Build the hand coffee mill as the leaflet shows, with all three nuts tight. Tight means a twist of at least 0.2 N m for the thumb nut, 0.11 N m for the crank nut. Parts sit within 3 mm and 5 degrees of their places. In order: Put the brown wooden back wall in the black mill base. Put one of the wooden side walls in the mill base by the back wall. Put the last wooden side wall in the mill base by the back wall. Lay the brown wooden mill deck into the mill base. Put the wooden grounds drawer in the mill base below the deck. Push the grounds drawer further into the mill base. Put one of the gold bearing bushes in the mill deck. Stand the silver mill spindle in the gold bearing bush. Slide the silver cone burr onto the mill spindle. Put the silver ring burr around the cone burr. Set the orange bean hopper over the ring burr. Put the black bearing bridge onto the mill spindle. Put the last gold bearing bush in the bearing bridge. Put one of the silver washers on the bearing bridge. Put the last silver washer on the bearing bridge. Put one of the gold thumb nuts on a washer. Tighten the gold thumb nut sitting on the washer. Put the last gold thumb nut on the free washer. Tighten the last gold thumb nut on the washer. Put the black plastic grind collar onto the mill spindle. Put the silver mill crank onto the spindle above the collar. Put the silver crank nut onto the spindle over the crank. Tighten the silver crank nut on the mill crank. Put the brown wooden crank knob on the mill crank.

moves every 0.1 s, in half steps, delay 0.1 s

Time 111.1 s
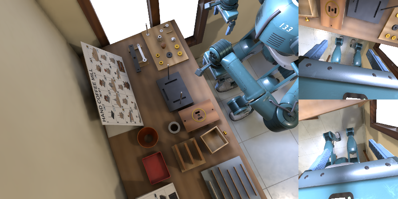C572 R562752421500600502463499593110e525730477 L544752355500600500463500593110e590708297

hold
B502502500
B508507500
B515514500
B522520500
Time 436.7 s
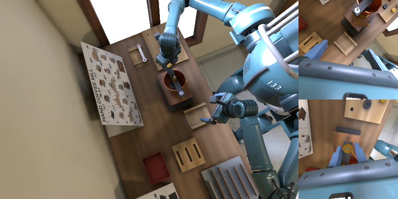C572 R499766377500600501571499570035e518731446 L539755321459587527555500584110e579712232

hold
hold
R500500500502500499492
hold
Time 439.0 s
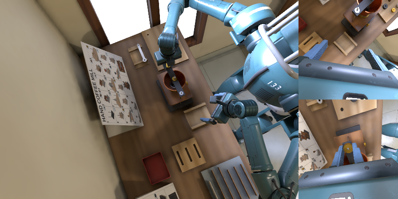C572 R499766376501600501595498532024e518732445 L539755321459587527555500584110e579712232

R498500504500520500500
R498500504500520500500
R499500503500522500500
R499500503501522502500
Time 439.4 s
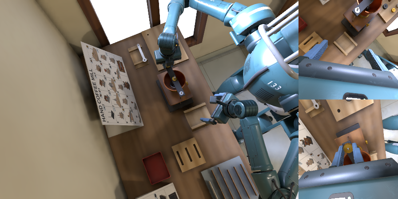C572 R499766376502600500598498517024e518732446 L539755321459587527555500584110e579712232

R499500503503520501500
R499500503502520499500
R499500503500520500500
R501500502500520500500
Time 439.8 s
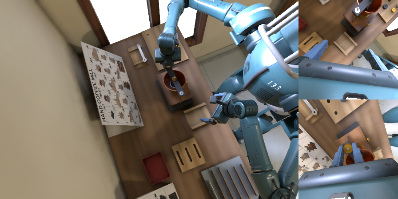C572 R499766376502600500600498503024e517732445 L539755321459587527555500584110e579712232

R501500502500516500500
R501500502500510500500
R501500502500508500500
R501500502500508500500e501492502
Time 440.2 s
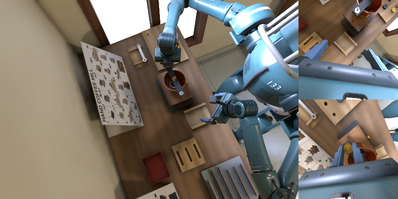C572 R499766376502600500600498493024e518732445 L539756321459587527555500584110e579712232

R501500502500508500500
R501500502500508500500
R501500502502508499500
R501500502502508499500
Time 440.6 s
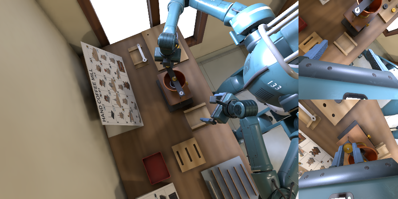C572 R499766376502600500599498488024e518731446 L539756321459587527555500584110e579711232

R500500500500498500500
hold
hold
hold
